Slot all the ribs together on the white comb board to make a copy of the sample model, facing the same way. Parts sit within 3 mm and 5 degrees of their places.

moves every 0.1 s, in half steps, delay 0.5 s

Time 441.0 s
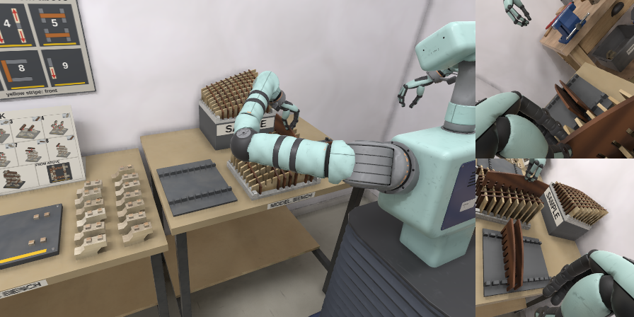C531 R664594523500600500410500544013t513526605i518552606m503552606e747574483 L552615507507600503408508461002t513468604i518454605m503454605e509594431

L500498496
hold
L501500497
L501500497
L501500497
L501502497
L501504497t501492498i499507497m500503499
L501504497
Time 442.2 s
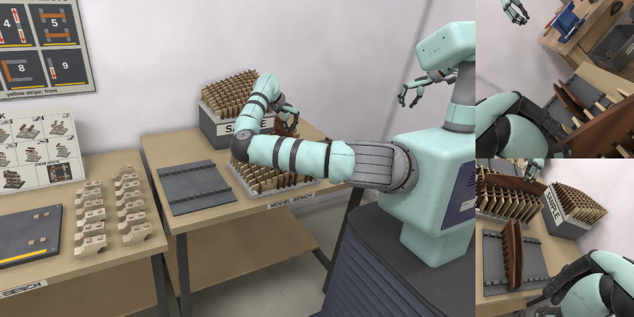C531 R664594523501600500410500544013t513526605i518552606m503552606e747574483 L552617506507600503408508461002t513468604i518454605m503454605e509595431

L501504497
L501504497
L501504497
L501506497
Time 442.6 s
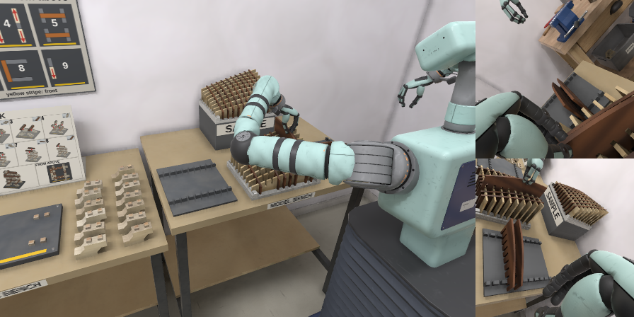C531 R664594523500600500410500544013t513526605i518552606m503552606e747574483 L552618506507600504408508461002t513469604i517455605m503454605e509596430

L501506497
L501504497
L499504498
L499506498
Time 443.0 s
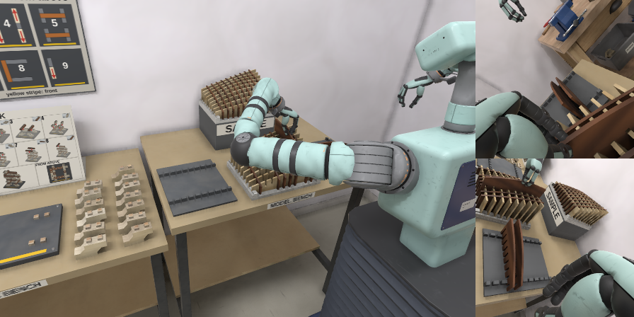C531 R664594523500600500410500544013t513526605i518552606m503552606e747574483 L552620506507600503408508461002t513469604i517455605m503454605e509597430

L501506497
L501506497
L499508498
L499506498
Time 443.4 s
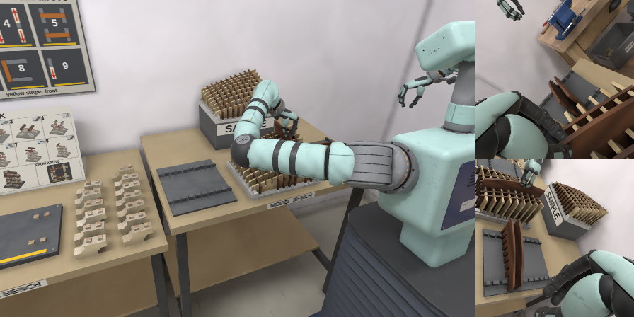C531 R664594523501600500410500544013t513526605i518552606m503552606e747574483 L552622506507600504408508461002t513469604i517455605m503454605e509598430

L501506497
L501506497
L499504498t500491497i500506498
L498504497
